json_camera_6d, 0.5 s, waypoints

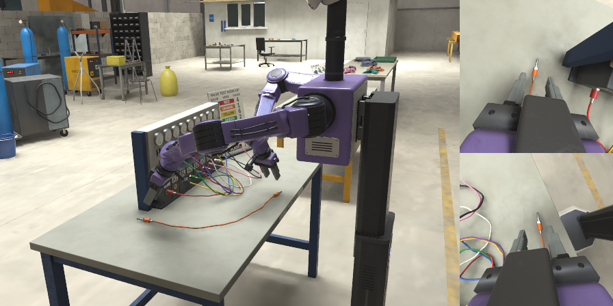R 178 92 1747, 35 70 62, 77 17 -61, 42. L -295 170 1551, -45 80 39, 27 -30 92, 42. Base. Camera 729, -2 -95 -30
{"right": {"position": [0.178, 0.092, 1.747], "rotation": [0.534, -0.695, 0.482, 0.771, 0.166, -0.614], "gripper": 0.042}, "left": {"position": [-0.295, 0.170, 1.551], "rotation": [-0.848, -0.524, 0.085, 0.274, -0.295, 0.915], "gripper": 0.042}, "base": [0.000, 0.000, 0.000]}

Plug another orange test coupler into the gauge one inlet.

{"right": {"position": [0.186, 0.090, 1.744], "rotation": [0.539, -0.691, 0.482, 0.772, 0.176, -0.611], "gripper": 0.042}, "left": {"position": [-0.287, 0.163, 1.548], "rotation": [-0.842, -0.533, 0.081, 0.274, -0.295, 0.915], "gripper": 0.042}, "base": [0.001, 0.000, 0.000]}
